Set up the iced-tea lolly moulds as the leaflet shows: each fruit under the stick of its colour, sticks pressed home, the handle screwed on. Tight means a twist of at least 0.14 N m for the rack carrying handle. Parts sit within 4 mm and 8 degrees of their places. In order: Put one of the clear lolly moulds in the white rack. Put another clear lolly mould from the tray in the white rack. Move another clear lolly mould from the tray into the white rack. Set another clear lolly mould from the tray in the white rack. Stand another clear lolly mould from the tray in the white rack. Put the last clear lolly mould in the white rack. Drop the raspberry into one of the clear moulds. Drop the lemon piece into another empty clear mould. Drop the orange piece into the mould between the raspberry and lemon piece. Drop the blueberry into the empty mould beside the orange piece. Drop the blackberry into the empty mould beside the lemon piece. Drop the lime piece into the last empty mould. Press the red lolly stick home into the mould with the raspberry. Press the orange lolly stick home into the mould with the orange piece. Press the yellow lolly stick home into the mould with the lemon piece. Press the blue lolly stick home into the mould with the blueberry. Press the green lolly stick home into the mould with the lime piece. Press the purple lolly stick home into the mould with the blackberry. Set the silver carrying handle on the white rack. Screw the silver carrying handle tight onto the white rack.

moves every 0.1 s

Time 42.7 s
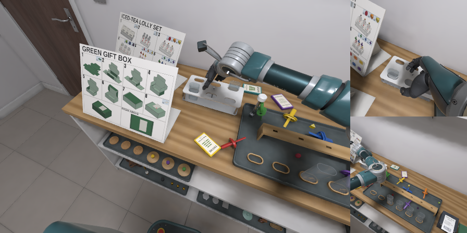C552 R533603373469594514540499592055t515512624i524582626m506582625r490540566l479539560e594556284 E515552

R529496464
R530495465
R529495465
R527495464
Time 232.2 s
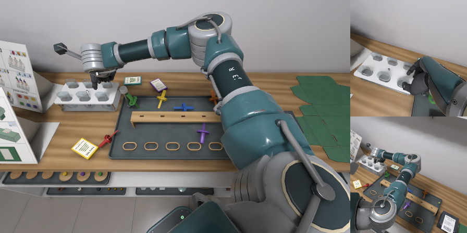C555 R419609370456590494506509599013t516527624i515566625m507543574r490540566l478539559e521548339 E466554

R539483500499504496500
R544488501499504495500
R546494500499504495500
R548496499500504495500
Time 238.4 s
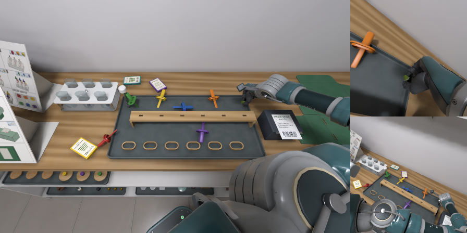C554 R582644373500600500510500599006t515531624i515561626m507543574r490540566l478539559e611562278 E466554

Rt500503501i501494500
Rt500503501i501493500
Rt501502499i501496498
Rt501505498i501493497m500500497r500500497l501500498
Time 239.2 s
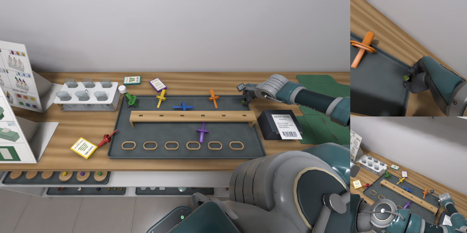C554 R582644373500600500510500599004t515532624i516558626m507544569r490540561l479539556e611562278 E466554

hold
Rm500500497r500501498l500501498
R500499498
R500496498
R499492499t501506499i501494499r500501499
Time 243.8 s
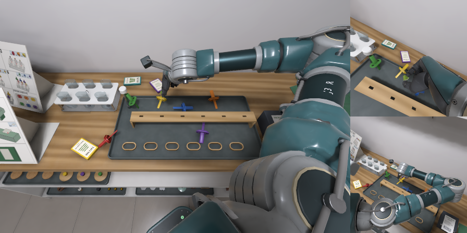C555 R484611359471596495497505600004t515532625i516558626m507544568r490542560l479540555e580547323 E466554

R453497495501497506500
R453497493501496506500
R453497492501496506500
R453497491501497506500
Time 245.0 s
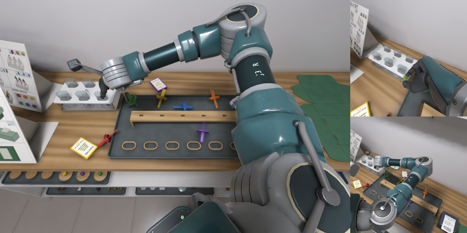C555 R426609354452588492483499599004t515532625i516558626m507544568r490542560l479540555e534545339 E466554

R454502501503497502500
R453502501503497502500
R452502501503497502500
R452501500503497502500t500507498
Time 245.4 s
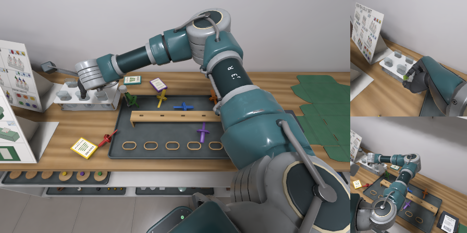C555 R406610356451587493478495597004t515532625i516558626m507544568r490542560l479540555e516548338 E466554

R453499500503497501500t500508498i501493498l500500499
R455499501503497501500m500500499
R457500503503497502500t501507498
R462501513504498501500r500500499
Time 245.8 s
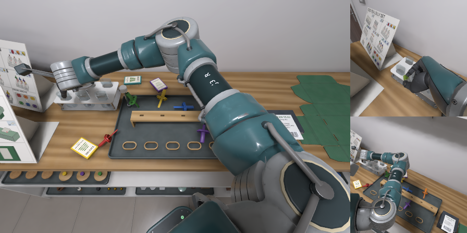C555 R385610357449586494473491596004t515532624i516558626m507544567r490542560l478540554e496552332 E466554

R468501523504498500500
R474503530
R480506529502499500500
R488511519
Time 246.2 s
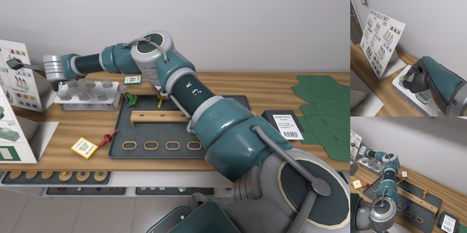C555 R376612368450587495471489595004t516532624i516558626m507544567r490542559l478540554e487555327 E466554

R495513508
R500511502t500506499
R501507500t500505499i501494498
R500506499m500500501r500500501l500500501
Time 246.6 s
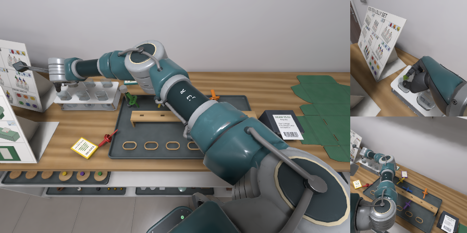C555 R375616371450587496471488595004t515532625i516558626m507544567r490542559l478540554e484559325 E466554

R499506498501500500500t500506498
R499505498
R500503499
hold
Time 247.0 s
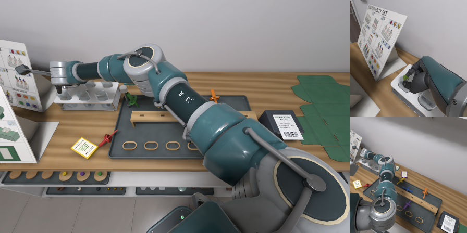C555 R374619371450587497471487595004t515532624i516558626m507544568r490542560l478540555e483560325 E466554

R501500498
hold
hold
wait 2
R501499498
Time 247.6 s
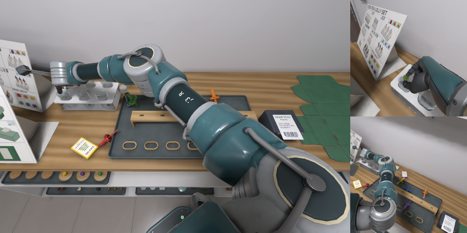C555 R374619371450587497471487595004t515532624i516558626m507544568r490542560l478540555e483560325 E466554

R502499498
hold
hold
hold
R500500497
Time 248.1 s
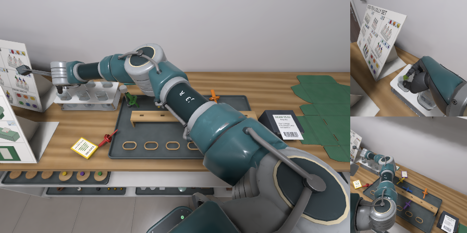C555 R375619371450587497471487595004t515532624i516558626m507544568r490542560l478540555e484560325 E466554

R500500496
R500502496
R500502496
R500502496
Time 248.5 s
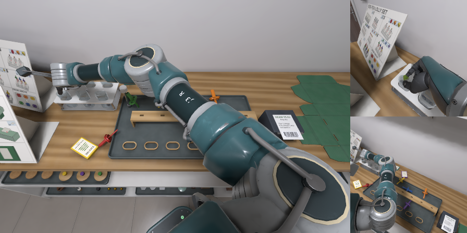C555 R374620370450587497471487595004t515532624i516558626m507544568r490542560l478540555e484561325 E466554

R500501496
hold
R500500497
hold
hold
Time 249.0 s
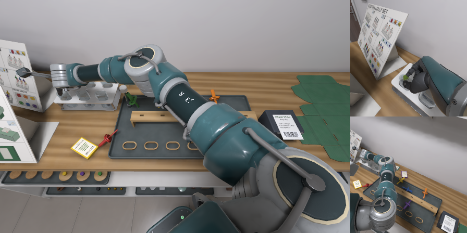C555 R374620370450587497471487595004t515532624i516558626m507544568r490542560l478540555e484561325 E466554

Rt500505499i500496499
Rt500502500i500499500
Rt500499500i500501500
Rt500498500i500501500
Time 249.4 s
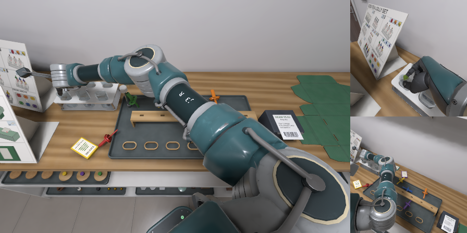C555 R374620370450587497471487595006t515531625i516560626m507544568r490542560l478540555e484561325 E466554

Rt500498500i500501500
Rt500498500i500502500
Rt500495500i499507499m500500501r500500501l500500501
Ri499507499m500499503r500500502l500499502
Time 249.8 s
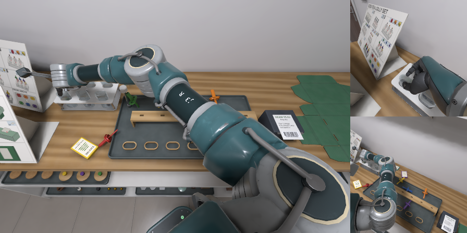C555 R374620370450587497471487595011t515527625i515564626m507544568r490542561l478540555e484561325 E466554

Rt500498500m500499504l501499504
Ri500502500r500500502l501499503
Rt500501500m499500502r500500502
Rm499500502l500500501
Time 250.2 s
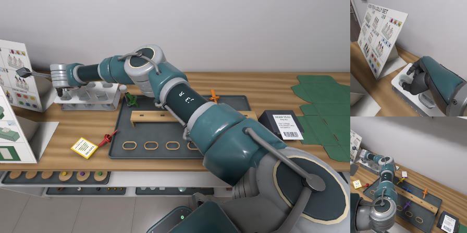C555 R374620370450587497471487595013t515527624i515567626m506543573r490542564l479539559e484561325 E466554

Rr499500502l500500501
Rm500501502
Rr500499501
R501498498t500498500i500502500r500499501
R501489498
R503479497500500499500t500498500r500499501e502486503
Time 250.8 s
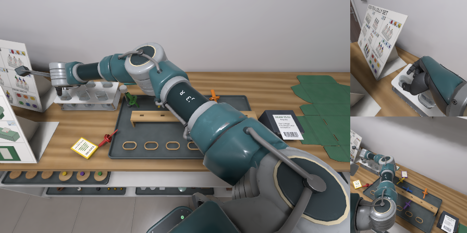C555 R375617370450587497471487595016t515525625i515569626m506544574r490541565l479539559e484560325 E466554

R510474492501499496500e509478507
R519475486503498492500e515474511
R527481480504497488500e518473510
R533488477505497485500
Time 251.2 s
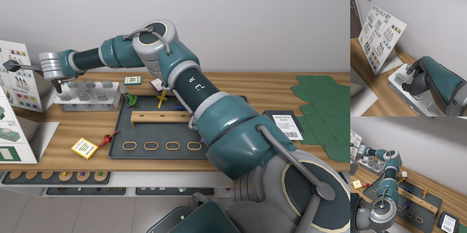C555 R383609364461592499467487593017t515525625i515569626m506544574r490540566l479539559e490549329 E466554

R536493476506496483500
R536491476506495482500
R536493476505495482500
R535494476505496482500
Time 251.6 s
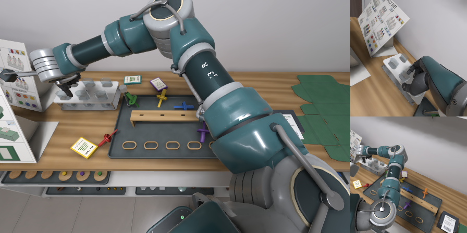C555 R399605355484599506458488590017t515524625i515569626m506544574r490540566l479539559e497538331 E466554

R532500476506497482500
R527505473506497482500
R520509469507496482500
R515511466507497481500
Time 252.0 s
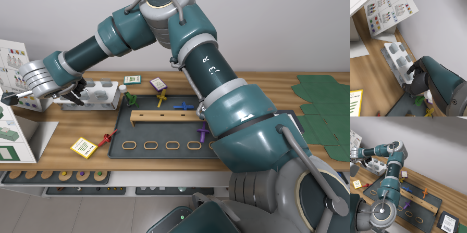C555 R411607344508599515451491587017t515524625i515569626m506544574r490540566l479539559e497531330 E466554

R513514465507497481500
R513516466507497482500e476510491
R513516467507497482500e476514491
R513516467507498482500
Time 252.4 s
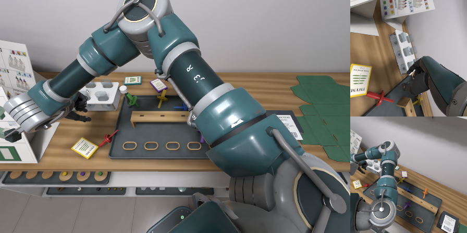C555 R417615331532591525446496584017t515524625i515569626m506544574r490540566l479539559e487534325 E466554

R511517467507497482500e470512482
R508519469508497483500e472524484
R504524472509496484500e473537485
R500527476510496485500e474543483
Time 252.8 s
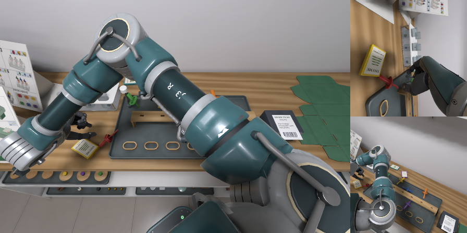C554 R421623320551577538442499581017t515524625i515569626m506544574r490540566l479539559e476543319 E466554

R498524482509496488500e480539485
R498518487507497492500
R500511493e496521495
R501508497501499499500e502519501
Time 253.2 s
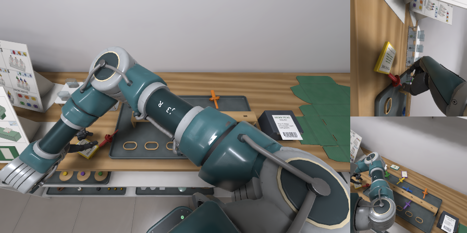C554 R421630316557569545439499579017t515524625i515569626m506544574r490540566l479539559e470556314 E466554

R503508501e504517503
R503508502e504514503
R502508501e504513502
R502509500e504513502
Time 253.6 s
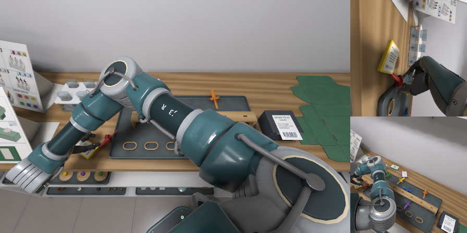C555 R421634317557569545438499579017t515524625i515569626m506544574r490540566l479539559e472562315 E466554

R502508501e504512502
R502508502e504512502
R502505502e504511501
R502504500e504510501
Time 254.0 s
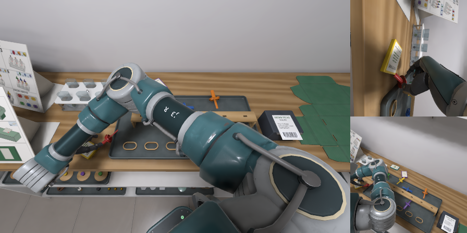C555 R422637318557569545438499579017t515524625i515569626m506544574r490540566l479539559e473567316 E466554

Re502506500
hold
hold
hold
R501500500
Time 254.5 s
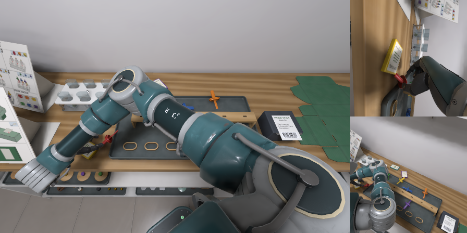C554 R422638318557569545438499579017t515524625i515569626m506544574r490540566l479539559e474569316 E466554

R502502500e503508501
R503504501500501499500e505512501
R504506502e505513501
R504506503501500499500e505511502
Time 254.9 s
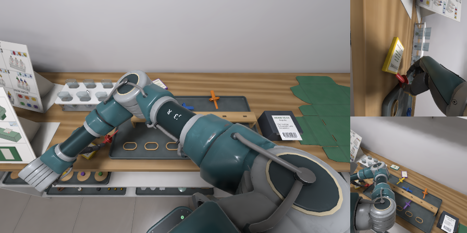C554 R423639319558568545439500579017t515524625i515569626m506544574r490540566l479539559e476572317 E466554

R505506502e505511502
R503506501e504510500
R502506501e504510499
R501507501e504512499
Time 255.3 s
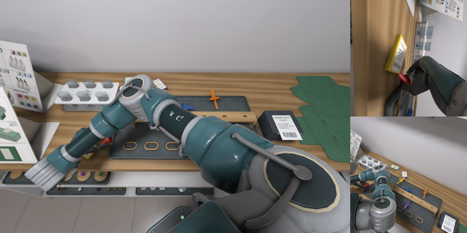C554 R424642320558568545439500579017t515524625i515569626m506544574r490540566l479539559e478576317 E466554

R501507501e504512499
R502505501e503510499
R502503500e503508499
R501502500e502506499
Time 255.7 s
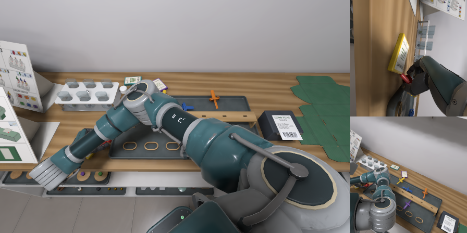C555 R425644320558568545439500579017t515524625i515569626m506544574r490540566l479539559e479580317 E466554

hold
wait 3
Rt500504500i500496500
Rt500506500i500494500
Ri500494500
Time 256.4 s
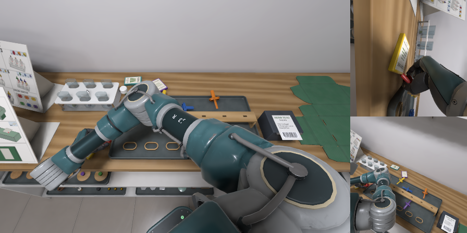C555 R425644320558568545439500579011t515529625i515565626m506544574r490540566l479539559e480581317 E466554

Rt500505500i500494500
Rt500504500i500494500
Rt500505500i501494500
Rt500501500
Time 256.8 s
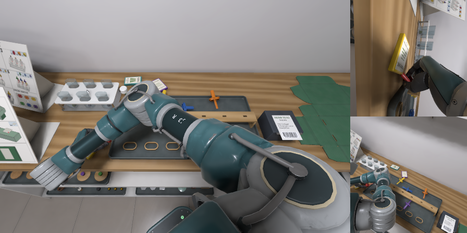C554 R425644320558568545439500579005t515532625i516560626m506544574r490540566l479539559e480581317 E466554

Rt500506498i501493498m500500499r500500499
Rt501513496i502487495m500500497r500500497l500501498
Rt502518494i503483493l501500497
Rm500500497r500500497l501501497
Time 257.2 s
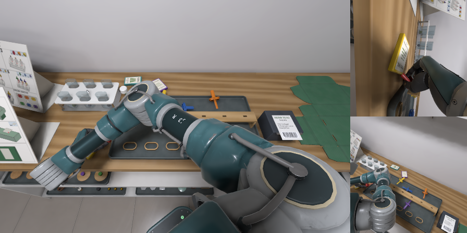C555 R425644320558568545439499579003t515533624i517558626m506544572r490540563l479539557e480581317 E466554

Rt502518494i503483493m500500497r500500497l501501498
Ri502482493m500500497r500500497l500500498
Rm500500497r500500497l500500498
hold
